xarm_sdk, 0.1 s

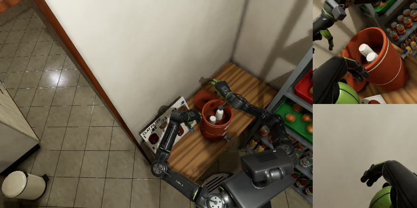R 619 -221 388, 64 0 -77, 77 0 64, 55, tips 15 12 125, 24 82 126, 6 82 125, -10 40 66, -21 39 60. L 485 27 368, 0 0 -100, -3 100 0, 55, tips 15 -12 125, 24 -82 125, 6 -82 125, -10 -40 66, -21 -39 60. Base. Camera 62 364 1645, 46 -14 -88, -50 -86 -13
right.set_servo_cartesian([619.2, -221.0, 387.7, 140.1, 0.0, 89.7])
right.set_gripper_position(488)
right.move_thumb(15.0, 11.7, 124.6)
right.move_index(23.9, 81.8, 125.6)
right.move_middle(6.1, 81.9, 125.5)
right.move_ring(-10.2, 40.3, 65.9)
right.move_little(-21.2, 39.2, 59.7)
left.set_servo_cartesian([485.2, 26.7, 368.2, 180.0, -0.1, -178.4])
left.set_gripper_position(490)
left.move_thumb(15.3, -11.7, 124.6)
left.move_index(23.6, -81.8, 125.4)
left.move_middle(6.4, -82.3, 125.5)
left.move_ring(-9.6, -40.4, 66.2)
left.move_little(-21.4, -38.9, 59.5)
base.move(0.0, 0.0, 0.0)

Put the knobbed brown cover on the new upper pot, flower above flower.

right.set_servo_cartesian([619.9, -220.9, 387.3, 140.1, 0.0, 89.7])
right.set_gripper_position(490)
right.move_thumb(15.1, 11.0, 124.6)
right.move_index(23.9, 81.6, 125.6)
right.move_middle(5.9, 81.1, 125.5)
right.move_little(-20.8, 39.3, 59.8)
left.set_servo_cartesian([485.9, 26.8, 367.8, 180.0, -0.1, -178.5])
left.set_gripper_position(492)
left.move_thumb(15.2, -11.8, 124.6)
left.move_middle(6.4, -82.6, 125.4)
left.move_ring(-9.7, -40.5, 66.3)
left.move_little(-21.3, -38.8, 59.5)
base.move(0.4, -0.8, 5.9)
